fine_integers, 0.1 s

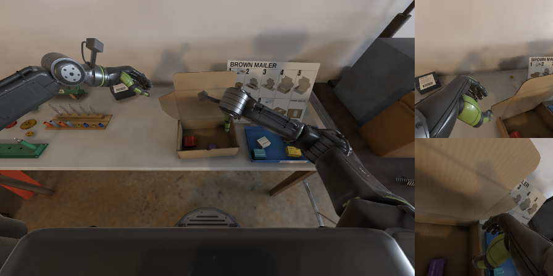R 493 -96 847, 0 1 -100, 91 -41 0, 64, tips 15 7 124, 21 86 126, 4 86 125, -13 87 122, -28 89 109. L 548 229 970, 5 -64 -77, -100 -8 0, 33, tips 15 -23 124, 21 -70 126, 4 -70 125, -12 -70 122, -28 -72 109. Base. Head 0 55. Camera 94 2 1300, 57 0 -82, 0 -100 0
49311,-9603,84680,-26364,-16963,-75,6449,1533,671,12440,2102,8611,12577,404,8629,12542,-1263,8710,12177,-2797,8863,10941,54836,22854,96961,19011,-17460,6918,3254,1496,-2277,12437,2099,-7026,12553,409,-7035,12485,-1213,-7019,12171,-2758,-7248,10942,0,0,0,15,9600

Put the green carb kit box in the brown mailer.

49710,-14431,84482,-27422,-15205,-61,6493,1537,679,12442,2104,8592,12577,406,8646,12545,-1264,8702,12178,-2772,8813,10938,54851,22845,96896,19021,-17464,6903,3247,1555,-2236,12381,2102,-7022,12555,412,-7031,12489,-1210,-6969,12122,-2772,-7260,10944,-6,-4,-4,2,9595
